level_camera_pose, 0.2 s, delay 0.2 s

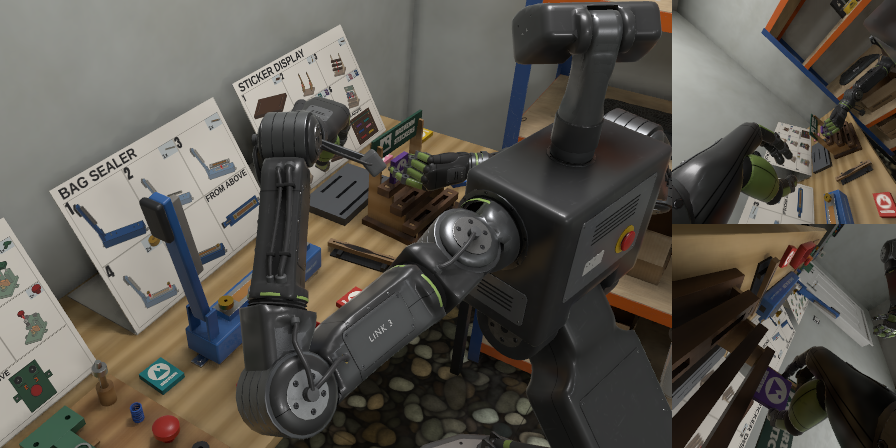R 141 794 1267, -78 2 62, -62 0 -78, 29, tips 15 16 124, 15 75 125, 6 45 63, -10 43 56, -22 42 51. L -9 552 910, -2 88 48, -33 45 -83, 22, tips 15 -28 124, 24 -65 126, 6 -65 125, -10 -40 66, -21 -39 60. Base. Camera 946, 0 60 80, 100 0 0
R535699567422502562438500422029t500500500i500500500m500500500r500500500l500500500 L498638477498588548467545417022t500500500i500500500m500500500r500500500l500500500 B500500500

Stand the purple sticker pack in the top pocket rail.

R536701567422502562438500422014t501515498i501485497m500500501l501499500 Lt500500501l499500499
